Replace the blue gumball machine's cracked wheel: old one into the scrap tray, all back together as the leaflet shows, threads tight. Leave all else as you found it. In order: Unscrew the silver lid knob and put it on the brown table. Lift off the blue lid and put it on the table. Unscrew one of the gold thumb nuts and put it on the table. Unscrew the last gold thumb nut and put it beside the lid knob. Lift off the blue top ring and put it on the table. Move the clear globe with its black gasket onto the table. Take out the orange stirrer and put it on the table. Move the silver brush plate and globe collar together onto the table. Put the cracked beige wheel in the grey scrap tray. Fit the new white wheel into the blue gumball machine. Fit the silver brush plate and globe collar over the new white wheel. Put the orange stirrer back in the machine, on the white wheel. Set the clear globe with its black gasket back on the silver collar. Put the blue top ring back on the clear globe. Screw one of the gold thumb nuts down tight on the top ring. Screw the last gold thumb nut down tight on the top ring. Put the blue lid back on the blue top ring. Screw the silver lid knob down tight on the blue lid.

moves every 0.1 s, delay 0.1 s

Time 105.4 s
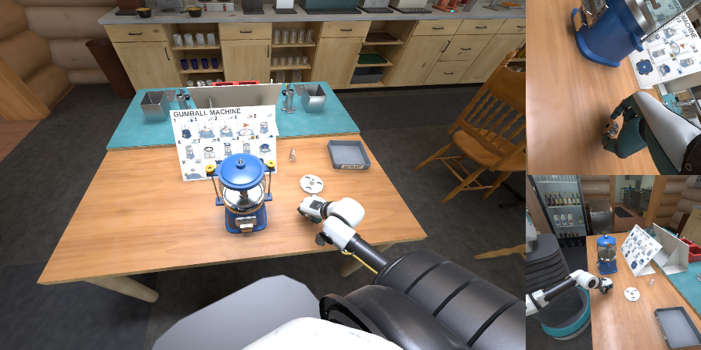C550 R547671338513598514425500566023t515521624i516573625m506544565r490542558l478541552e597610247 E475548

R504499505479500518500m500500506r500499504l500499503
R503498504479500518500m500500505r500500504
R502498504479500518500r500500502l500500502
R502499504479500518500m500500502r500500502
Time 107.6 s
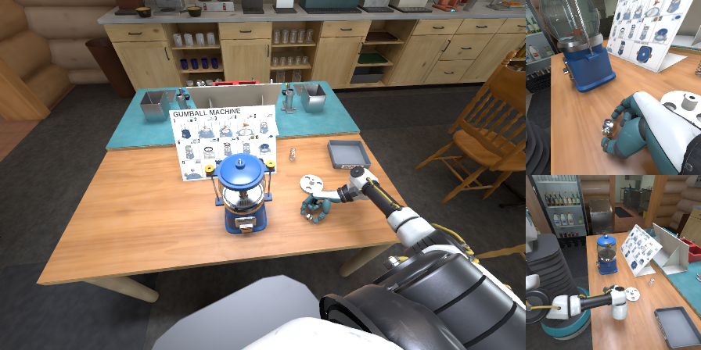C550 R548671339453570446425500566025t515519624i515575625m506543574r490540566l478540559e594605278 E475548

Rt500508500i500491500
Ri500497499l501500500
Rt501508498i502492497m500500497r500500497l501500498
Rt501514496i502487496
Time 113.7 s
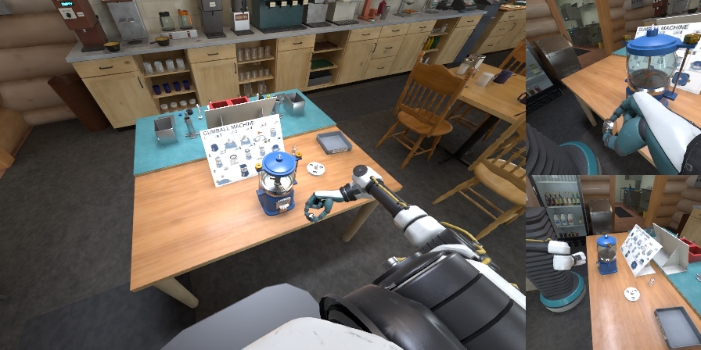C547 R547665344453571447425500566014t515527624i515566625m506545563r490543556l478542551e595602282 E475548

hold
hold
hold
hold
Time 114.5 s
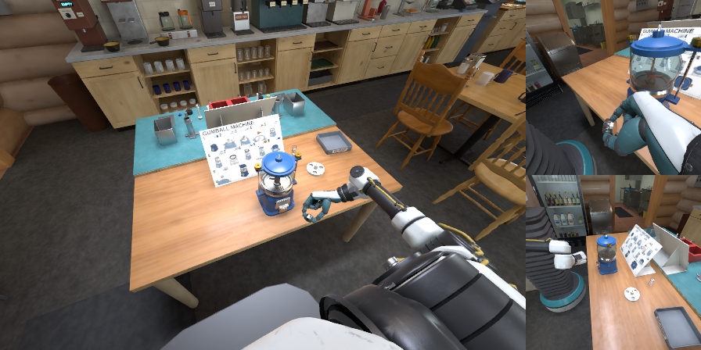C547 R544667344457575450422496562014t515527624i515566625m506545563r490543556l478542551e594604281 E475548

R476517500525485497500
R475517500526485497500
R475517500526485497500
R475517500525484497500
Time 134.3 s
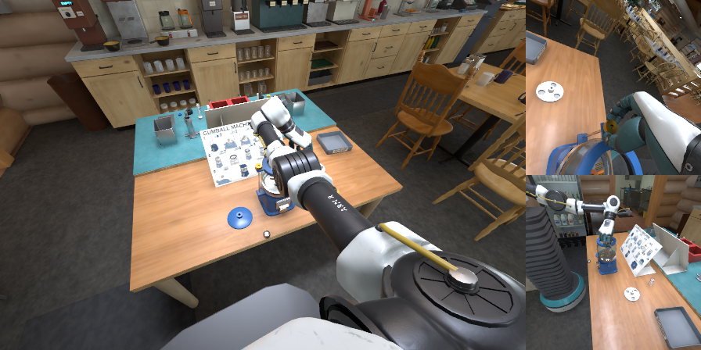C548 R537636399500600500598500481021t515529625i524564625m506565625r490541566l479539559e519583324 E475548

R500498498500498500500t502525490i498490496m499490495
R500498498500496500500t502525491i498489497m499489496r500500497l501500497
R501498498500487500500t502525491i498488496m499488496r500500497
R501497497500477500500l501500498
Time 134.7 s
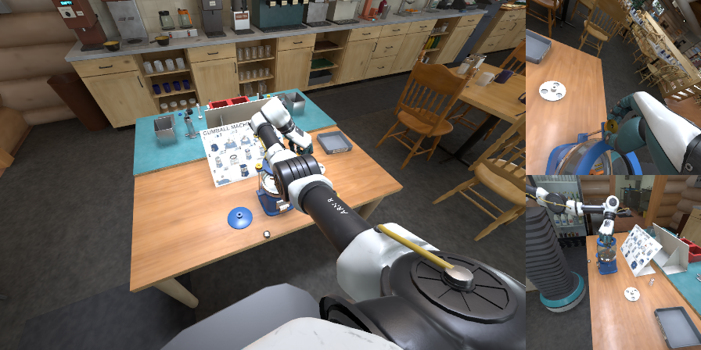C548 R537636399500600500599500485018t516531623i523563625m506564624r490540563l479539557e520586322 E475548

R501497497500471500500r500500497l500500498
R500497498501469500500r500500497l500500498
R500497498501467500500t499525490l500500498
R500497498500468500500r500501497l500501498
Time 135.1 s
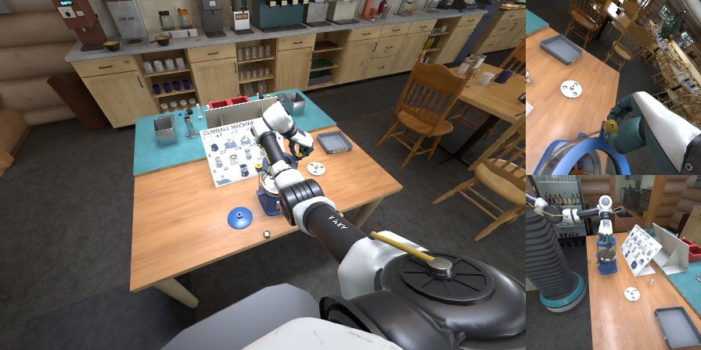C548 R537636399500600500597500523017t517531624i523563625m506563624r490540560l479539554e524600315 E475548

R501497498500479500500
R501497498500490500500
Rt498525490r499501499l500501498
hold
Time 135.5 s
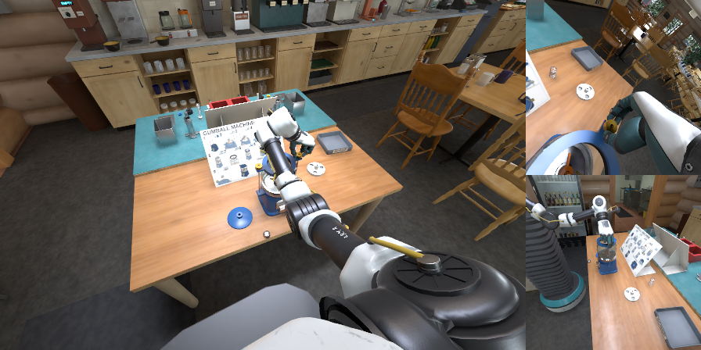C548 R537636399499600500588501547017t517531624i523563625m506563624r491541557l479540553e528607309 E475548

hold
R501498499500478500500t498522492i499489497m500491496r500501499
R501498499500455500500t497521492i499490497
R501498498501439500500t498520493i499491497m500492496r500501499
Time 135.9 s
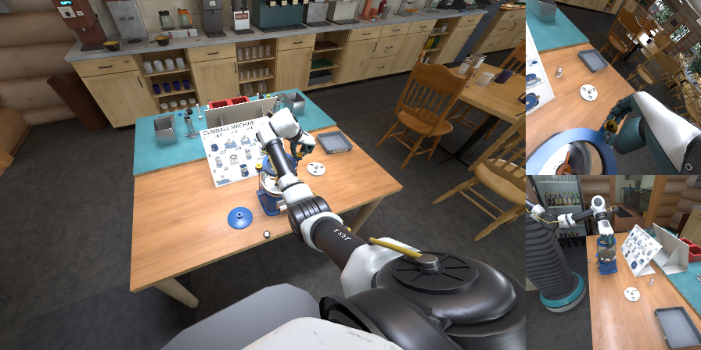C548 R538636399499600499579501561017t516531624i523563625m506564624r490542556l478541551e530609308 E475548

R501498499501437500500t498519494i499492498m500492497
R501498499500437500500t498518494
R501498499500438500500i499492498
R501498499500439501500t498518494m500492497
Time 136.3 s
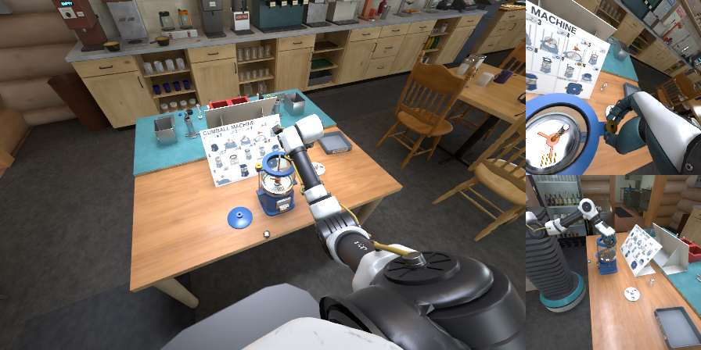C547 R537636399500600499508501600018t515531624i524563625m506564625r490543556l478541551e547615301 E475548

R501498500500442501500
R501498500500444501500
R500498500500447501500
R500498500500450501500
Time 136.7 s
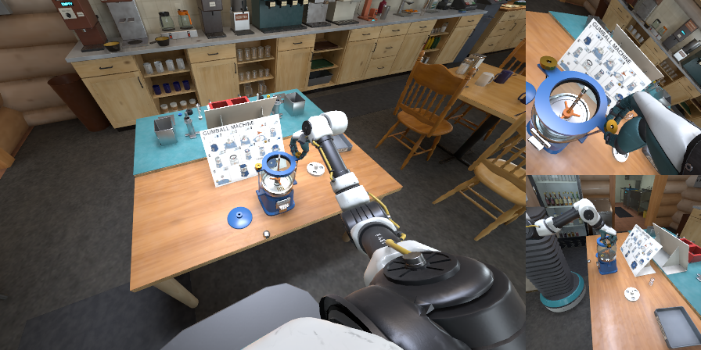C547 R537636399501600499436501577018t514531624i524563625m506564625r490543556l478541551e562609305 E475548

R501499500500453501500
R501499501500456501500
R500499501500461501500t499517494i499493497m500492497
R500499500500467501500
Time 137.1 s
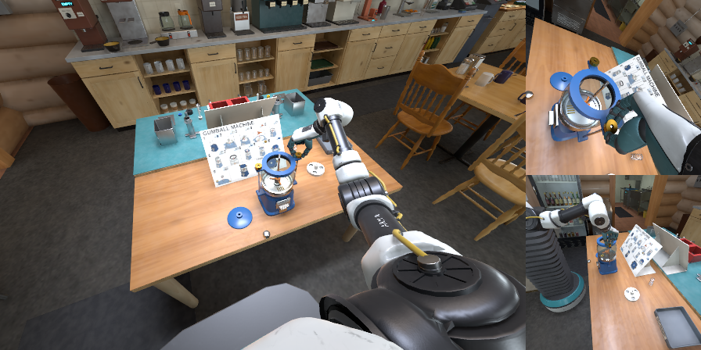C547 R538636399501600500403501526018t515531624i524563625m506564625r490543556l478541551e559597316 E475548

R499498500500475500500
R499498499499486500500t499516495i498493498
hold
R499498499500499500500
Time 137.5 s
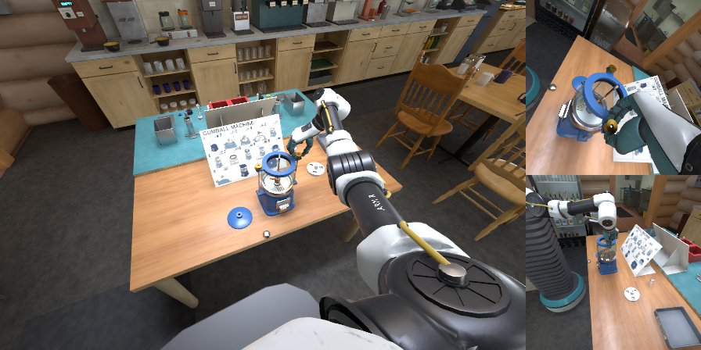C547 R538636399500600500400500498018t515531624i524563625m506565625r490543556l478541551e551584325 E475548

hold
hold
hold
R498498499500502500500t499514495m500492497
R498499500500504500500t499507498i500497499m500497499
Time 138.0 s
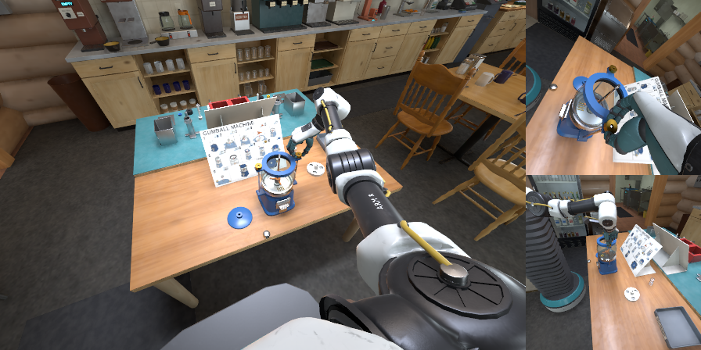C547 R538636399500600500400500497018t515531624i523563625m506565625r490543556l478541551e550583326 E475548

R499499500500511500500t500499500i500501500m500501500
R499498500500519500500t500498500i500503500m500503500
R499499499500525500500t500496500i500505500m500505500
R499498498500527500500t500493500i500506500m500506500r500498502l500499502
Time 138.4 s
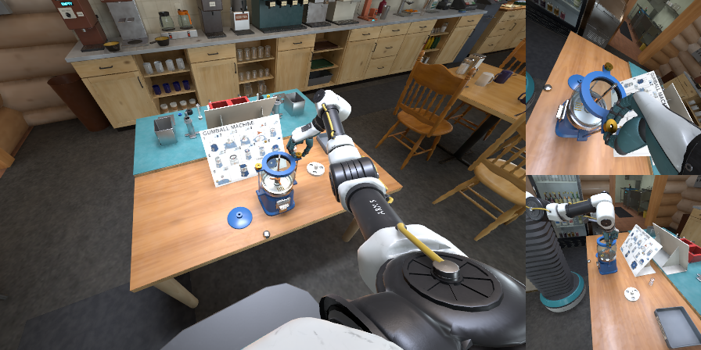C547 R538636399501600500400501509022t515529624i524565625m507566625r490543556l478541551e554590322 E475548

R499498498500530501500i500506500m500504500r500498506l500498505
R499497497500539501500i500503501r500500505
R499498497500547501500r500499503
R498498497500552500500r500500502l501500502
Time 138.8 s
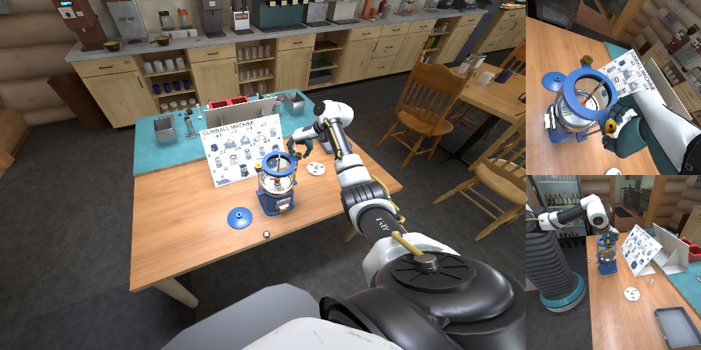C548 R538636399501600500413501549034t515523624i524572625m507571625r490541561l478539555e562601311 E475548

R498498499500554500500t500500501m500500501r500500503
R498499499500557500500r500501503l501500502
R499499500500559500500r500500502l500500502
R499499499500560500500r500500502
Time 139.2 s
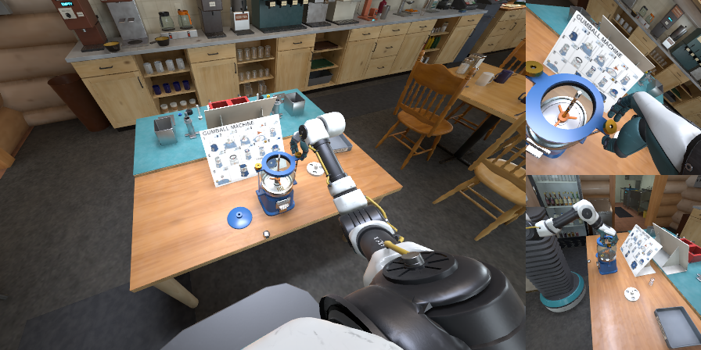C547 R537636399500600499466501594034t515522624i524571626m507572625r490541563l479539557e560612302 E475548

R499498500500561499500l500500502
R498499499500561499500r500499501
R498499499499560499500r500499501
R498499499499560499500
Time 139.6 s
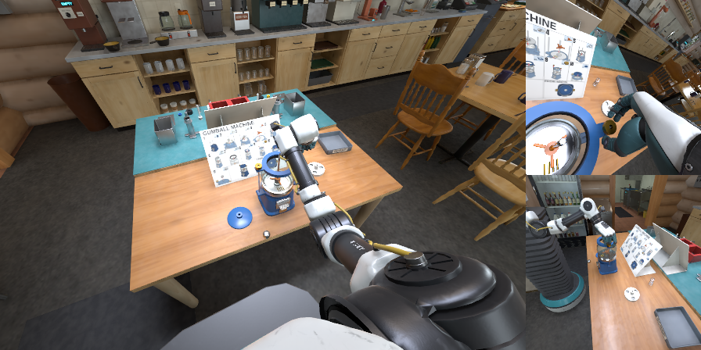C547 R538636399498600500545500589034t515522625i524571626m507571626r490541565l479539559e541615302 E475548

R499498499499560499500
R499498498499554499500
R499497498499547499500
R499497498499541499500
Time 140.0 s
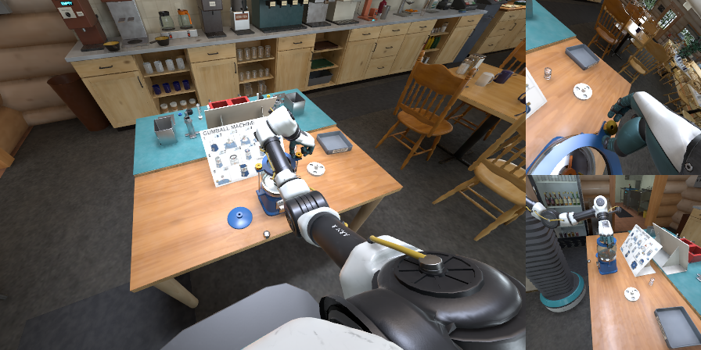C548 R538636399499600501595501533034t515522625i524571626m507571626r490540566l479539560e526604312 E475548

R499497497499535499500
R499497497500527500500
R499497497500517500500
hold
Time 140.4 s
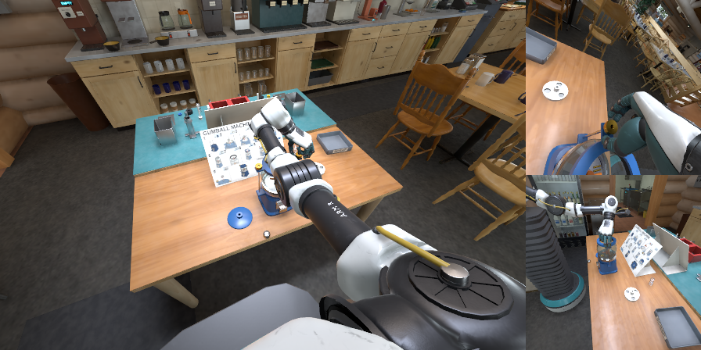C548 R537636399500600500599500485034t515522625i524571626m507571626r490540566l479539560e520587322 E475548

hold
hold
hold
Rt500503500i500496500m500497500
R500498498500499500500t500506500i500494500m500489500
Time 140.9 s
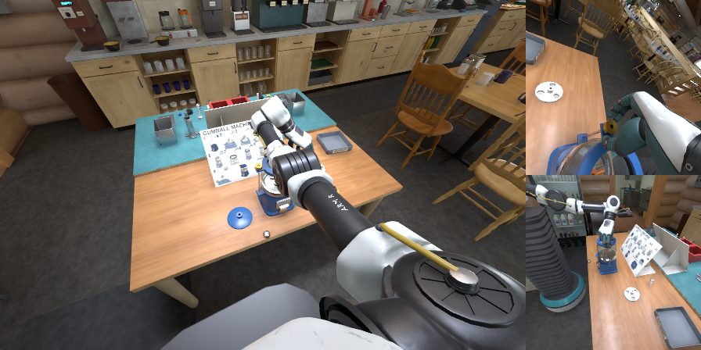C548 R537636399500600500598500479034t515522625i524571626m507571626r490540566l479539560e519583324 E475548

R500498498500498500500i500494500m500494500
R500498498500498500500t500506500i500493500m500494500
R499498498500498500500t500505500i500494500m500499499
R499498498500497500500t500503499i499498499m500496499
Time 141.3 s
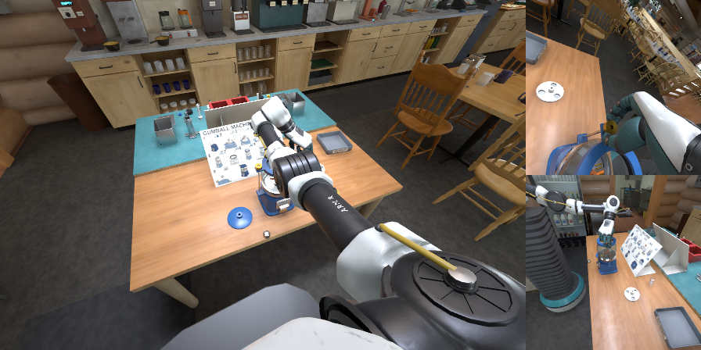C548 R538636399500600500598500481022t515528625i524564626m507565626r490540566l479539560e519584323 E475548

R499498498500488500500t500510497i499496498m499493497r500500498l500500498
R499498498500478500500t501514495i499494497m499491496r500500497l501500497
R500498498501472500500
R500498498501470500500t500513496i499493498m500491497r500500497l501501497
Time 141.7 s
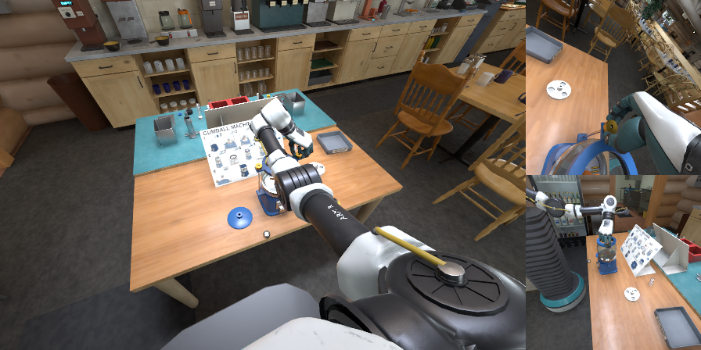C548 R537636399500600500600500500019t516530624i524563625m506564625r490540564l479539557e521591320 E475548

R500497498500462500500r500500497
R499497499500452500500t499513496l500500498
R499498499500444500500r500500497l500500498
R500498498501441500500l500500498
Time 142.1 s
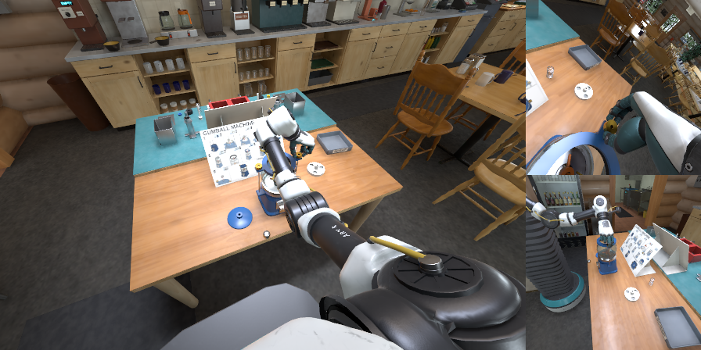C548 R537636399500600499585501552018t516530624i524562625m506563626r490540561l479540555e527606310 E475548

R500498498500440500500t499516495m500491496r500501497l500501498
R500498498500440500500t499518495i499493498m500490496l500501498
R500498499500440500500t499519494i499491498m500489496
R500498499500441501500r499501498l500501498
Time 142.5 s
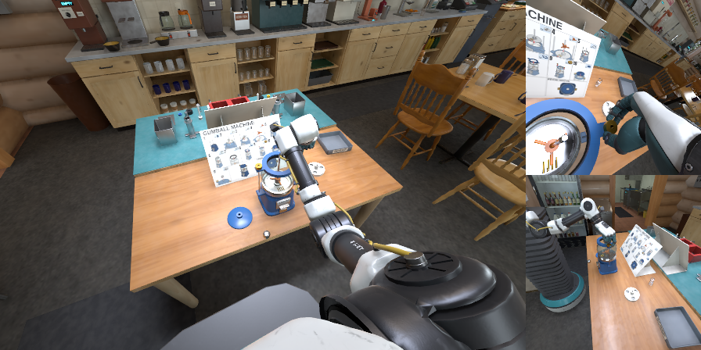C548 R537636399500600499522501598018t517530624i524562625m506563625r490541558l479541552e544615302 E475548

R500498499500441501500
R500498499500442501500i498492497
R500498499500444501500r500502499
R500498499499447501500
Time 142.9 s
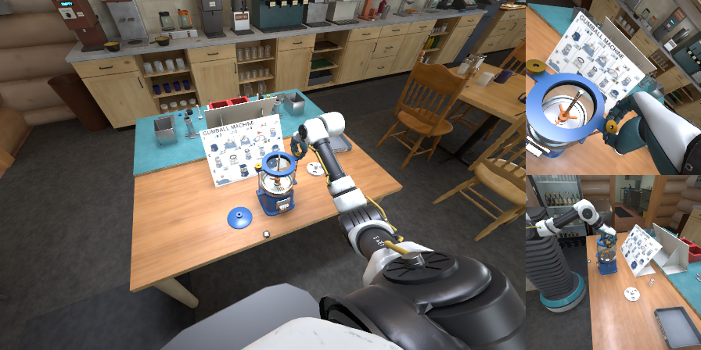C547 R537636399501600500446501584018t516530624i524561625m507563626r490542556l478542551e561610303 E475548

R501498499499450501500
R501498500499456501500
R501498500500460500500
R500498500500464500500
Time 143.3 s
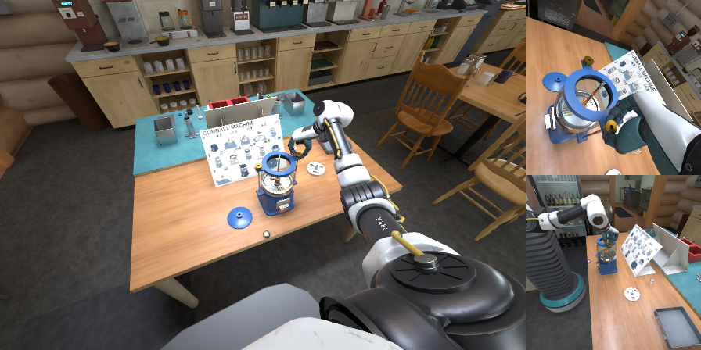C547 R537636399500600500406500535018t517530624i524562625m507563626r490543556l478542551e561599313 E475548

R500498499500470500500t497520494
R500498499499478500500
R500498499499488500500
Rt496519493
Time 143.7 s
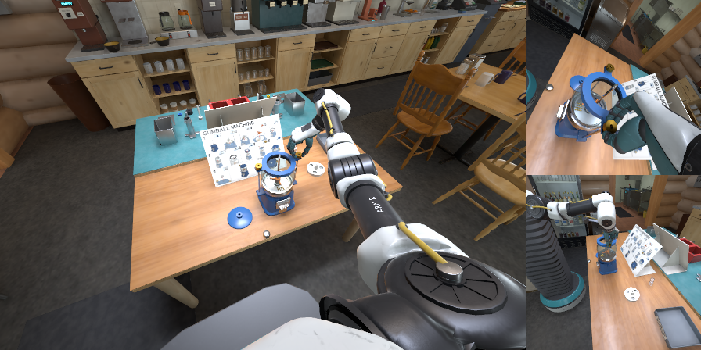C547 R538636400500600500400500499018t518530624i524562625m507563626r490543556l478542551e552586324 E475548

hold
hold
Rt497512496i499494498m499493497
R499498499500503499500t499503500i500499500m500498500
R500499499500511499500t500498500i500502500m500501500
